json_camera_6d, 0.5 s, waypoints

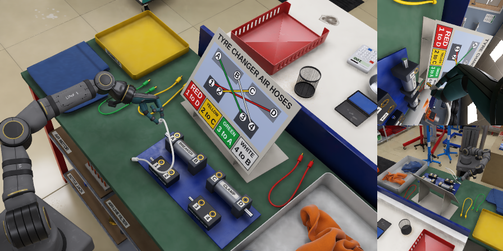R -97 -21 1465, 50 87 2, 80 -47 37, 2, tips 14 28 104, 13 48 105, 5 38 53. Base. Camera 1315, 4 -61 -80
{"arm": {"position": [-0.097, -0.021, 1.465], "rotation": [-0.332, 0.168, 0.928, 0.800, -0.471, 0.372], "gripper": 0.002, "thumb": [0.014, 0.028, 0.104], "index": [0.013, 0.048, 0.105], "middle": [0.005, 0.038, 0.053]}, "base": [0.000, 0.000, 0.000]}

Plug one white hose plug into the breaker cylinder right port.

{"arm": {"position": [-0.061, -0.002, 1.456], "rotation": [-0.321, 0.216, 0.922, 0.788, -0.480, 0.386], "gripper": 0.000, "thumb": [0.015, 0.046, 0.097], "index": [0.016, 0.032, 0.098], "middle": [0.005, 0.038, 0.053]}, "base": [0.000, 0.000, 0.000]}
